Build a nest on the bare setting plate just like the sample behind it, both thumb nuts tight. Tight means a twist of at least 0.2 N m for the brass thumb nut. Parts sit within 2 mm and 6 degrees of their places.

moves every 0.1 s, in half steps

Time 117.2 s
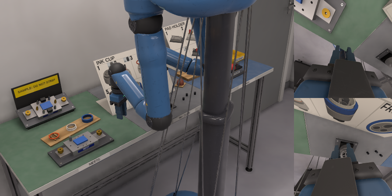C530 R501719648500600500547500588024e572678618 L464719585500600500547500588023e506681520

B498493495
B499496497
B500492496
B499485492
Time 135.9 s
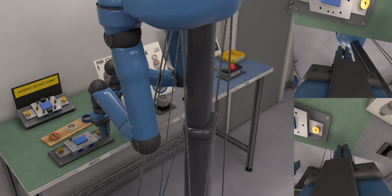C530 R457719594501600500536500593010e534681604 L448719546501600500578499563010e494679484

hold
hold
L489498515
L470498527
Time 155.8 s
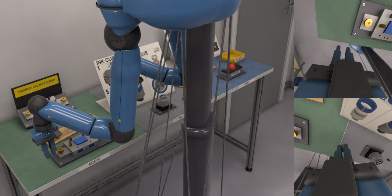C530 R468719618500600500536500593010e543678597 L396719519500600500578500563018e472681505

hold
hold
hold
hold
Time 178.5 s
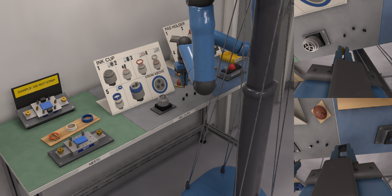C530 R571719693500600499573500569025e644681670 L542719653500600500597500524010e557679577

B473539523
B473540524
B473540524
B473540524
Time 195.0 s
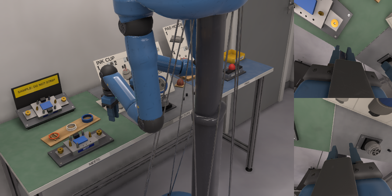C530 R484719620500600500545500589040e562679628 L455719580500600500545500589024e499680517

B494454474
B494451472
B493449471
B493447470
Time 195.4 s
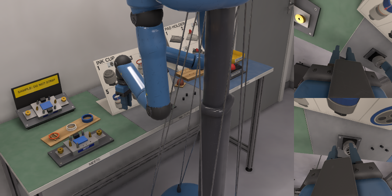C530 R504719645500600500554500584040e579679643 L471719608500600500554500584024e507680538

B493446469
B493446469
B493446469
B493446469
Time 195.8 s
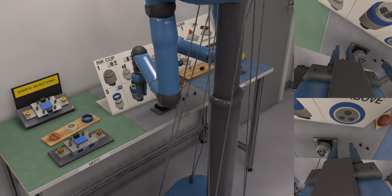C530 R526719667500600500562500579040e600679658 L489719634500600500562500579024e518680560

B493446469
B493447470
B494449471
B494451472
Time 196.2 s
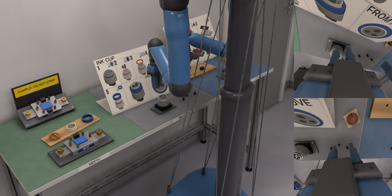C530 R548719686500600500569500573040e622679670 L509719657500600500569500573024e531680581

B494454473
B495456475
B495460477
B495463479
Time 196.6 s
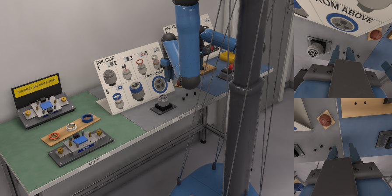C530 R568719701500600500574500567040e641679679 L526719674500600500574500567024e543680597

B496468482
B497472484
B497476486
B498480489
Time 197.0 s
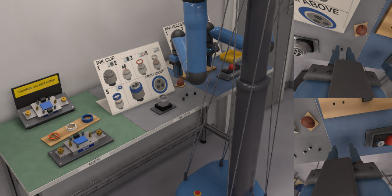C530 R581719709500600500577500564040e654679684 L538719684500600500577500564024e552680607

B499485492
B499491494
B499496497
hold
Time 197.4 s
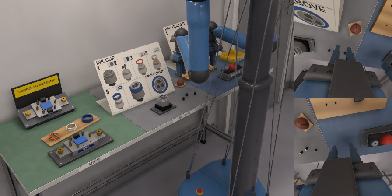C530 R585719711500600500578500563040e658679686 L542719687500600500578500563024e555680611

R497498497
hold
hold
hold
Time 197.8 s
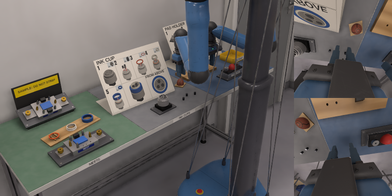C530 R585719711500600500578500563040e658679686 L541719687500600500578500563024e555680611

hold
hold
hold
R517500520 L510500531
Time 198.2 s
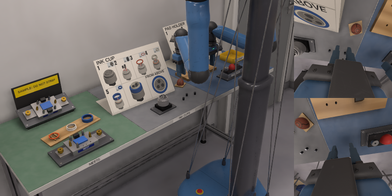C530 R585719711500600500578500563040e658679686 L542719687500600500578500563024e555680611

R535500545 L522500565
R549500565 L530498589
R557500578 L534498600
R553500569 L534500603
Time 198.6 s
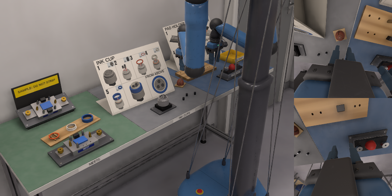C530 R594719724500600499578501563040e657678678 L548719705500600500578500563024e552682628

R541498553 L534500603
R523498528 L533498602
L533498602
R500500500 L535498601
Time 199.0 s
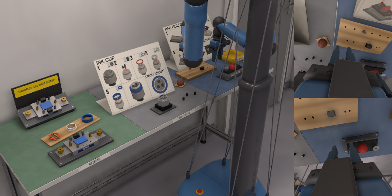C530 R600719731500600500578500563040e654678675 L556719730500600499578500563024e553678650

L535502601
L532518593
L526536579
L515552546
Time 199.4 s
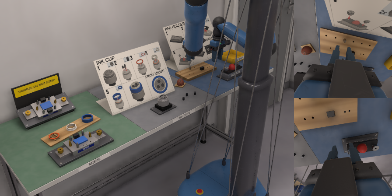C530 R600719731500600500578500563040e654678675 L562724750500600499578500563024e556671669

L504556514
L499538499
L497516497
hold
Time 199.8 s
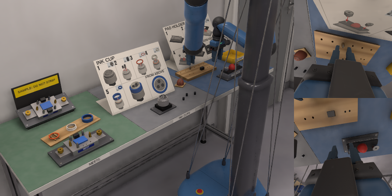C530 R600719731500600500578500563040e654678675 L562731750500600500578500563024e556670671

hold
hold
hold
L500514497
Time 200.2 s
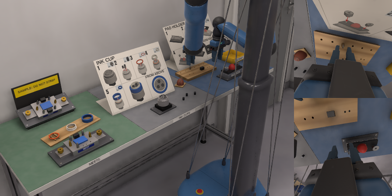C530 R600719731500600500578500563040e654678675 L562731750500600500578500563024e556670670

L501530496
L501536499
L500532500
L500520500
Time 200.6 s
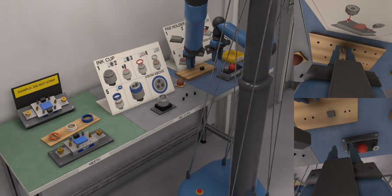C530 R600719731500600500578500563040e654678675 L562739750500600500578500563024e556670671

L500508500
L500502500
hold
hold
L500500500500500500476
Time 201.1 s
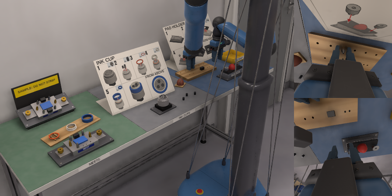C530 R600719731500600500578500563040e654678675 L562740750500600500578500563024e556670671

hold
hold
hold
hold
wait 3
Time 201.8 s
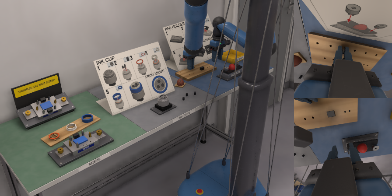C530 R600719731500600500578500563040e654678675 L562740750500600500578500563010e556669671

L500472500
L500442500
L498420493
R497500503 L492412482
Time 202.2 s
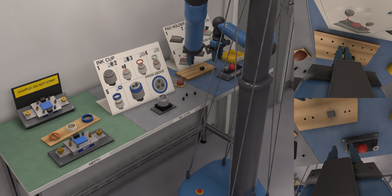C530 R600719731500600500578500563040e654678675 L562729749500600501578499563010e556670669

R481498515 L479432454
R459498531500502500500 L466462424
R439500547500504500500 L457486408
R428504556500504500500 L455498403
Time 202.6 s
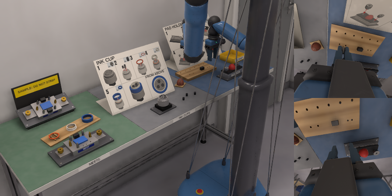C530 R592719737500600500579500561040e647681683 L556718735500600501578499563010e553676656

R432522555500504500500 L455502403
R446542543 L455502403
R472552523 L456502402
R493552507 L458500400
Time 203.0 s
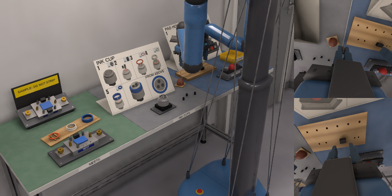C530 R580727747501600499580500560040e637682693 L546719714501600501578499563010e552681637

R501532499 L459500402499498501500
R503512497 L456502402
R501504499 L452502404
R500502500 L449502407
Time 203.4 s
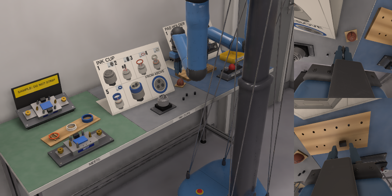C530 R580731746500600500580500560040e638682692 L537719692501600501577499563010e555681617

L448502408499502501500
L448500411
L456500423
L467502441
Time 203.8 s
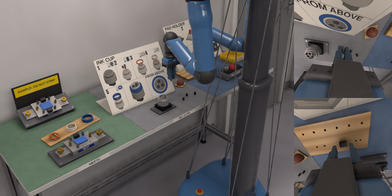C530 R580732747500600500580500560040e638682692 L527718675501600501578499563010e564679606

L481502467
hold
hold
hold
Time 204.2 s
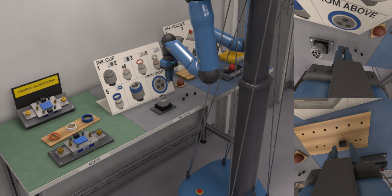C530 R580732747500600500580500560040e638682692 L524719670500600500578500563010e566678604

hold
hold
R500510500500502500500
R499524501
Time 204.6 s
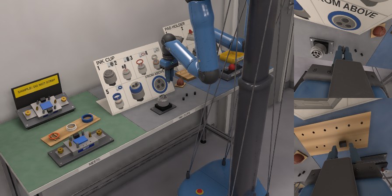C530 R580732747500600500580500560040e638682692 L524719670500600500578500563010e566678604

R499528501
R500526500
R500518500
hold
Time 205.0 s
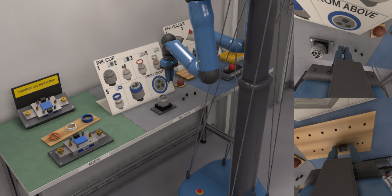C530 R580738747500600500581500559040e638682692 L524719670500600500578500563010e566678604

hold
R501500499500500500460
hold
R500500500
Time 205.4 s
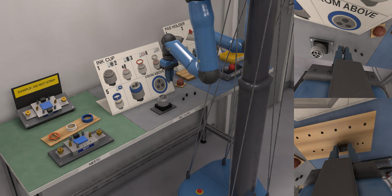C530 R580738747500600500581500559033e638682692 L524719670500600500578500563010e566678604

hold
hold
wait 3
R500478500 L522498509500514500500
R500454500 L542498519500528500500
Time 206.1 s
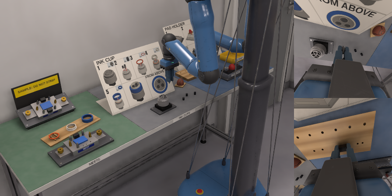C530 R580736747500600500581500559025e638682692 L526719670500600500580500559010e566678604

R500434497 L551500521500534500500
R498422490 L554500524501534499500
R492434464500498500500 L554500524501536499500
R487456437500496500500 L554500524501536499500
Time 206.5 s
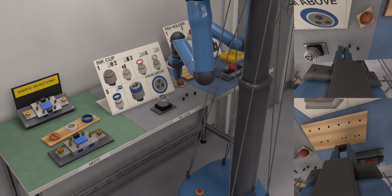C530 R579721743500600500580500560025e638682692 L537719676499600500593500536010e560678601

R483478420500496500500 L552498523499534499500
R482494415499496499500 L548498519499530499500
R486500426 L530500511501518499500
R490502445499498501500 L510500504501506499500
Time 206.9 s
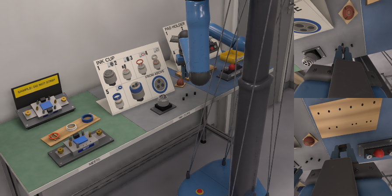C530 R576718728501600501579499562025e643681689 L546719679500600500599500516010e555679602

R494502471499498501500
hold
hold
R500500500
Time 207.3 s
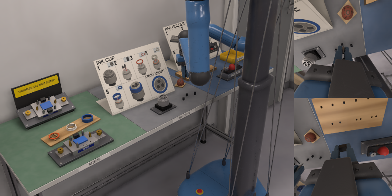C530 R575719722500600500578500562025e645681689 L547719680500600500599500515010e555679602

hold
hold
B499501501
B497504503
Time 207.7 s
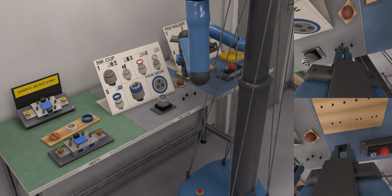C530 R575719722500600500578500563025e645681689 L547719679500600500599500516010e555679602

B493509506
B489514509
B485518513
B481522516
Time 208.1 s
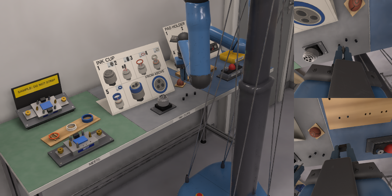C530 R571719713500600500576500565025e642681683 L544719669500600500598500519010e555679594

B478526518
B476529520
B474531523
B471534525
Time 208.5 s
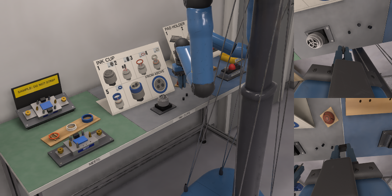C530 R563719693500600500571500570025e636681669 L539719648500600500597500525010e555679574

B470536525
B469537526
B468537527
B468537527
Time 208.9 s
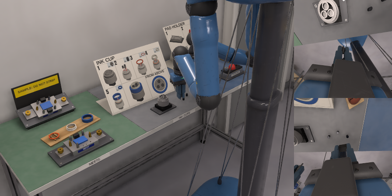C530 R555719668500600500565500576025e631681650 L535719620500600500594500533010e557679549

B469537526
B470536525
B471534524
B473531523
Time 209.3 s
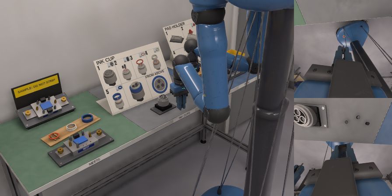C530 R550719643500600500559500580025e626681631 L534719595500600500592500540010e561679525

B476529521
B479526519
B482522516
L499500504 B485518513
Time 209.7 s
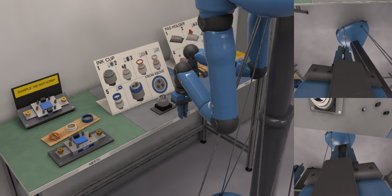C530 R548719626500600500555500584025e624681618 L534719577500600500589500545010e565679508

B488514510
B492509507
B496505503
B501502501
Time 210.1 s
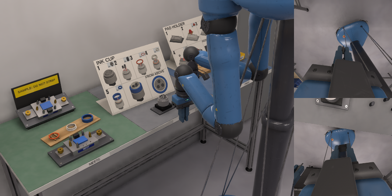C530 R547719621500600500553500584025e624681612 L534719571500600500588500547010e567679501

B506504502
B511508504
B516512506
B522515508
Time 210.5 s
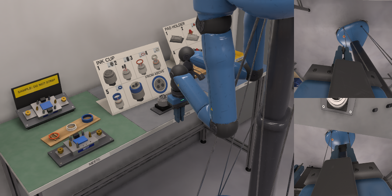C530 R540719620500600500552500585025e618681612 L527719571500600500588500548010e562679501

B526519510
B530523512
B534525513
B537527514
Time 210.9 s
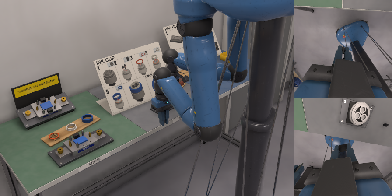C530 R520719616500600500549500587025e599681612 L509719566500600500586500551010e548679498

B538528515
B540530516
B541531517
B541531516
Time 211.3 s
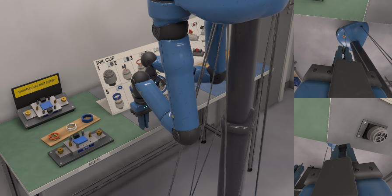C530 R495719610500600500545500590025e575681609 L486719559500600500583500556010e529679494

B540530516
B539529516
B537527515
B534525513
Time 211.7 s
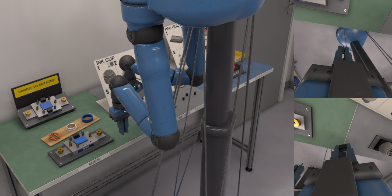C530 R471719603500600500540500592025e551681606 L465719552500600500580500559010e511679488

B531523512
B527520511
B523516509
B518513507
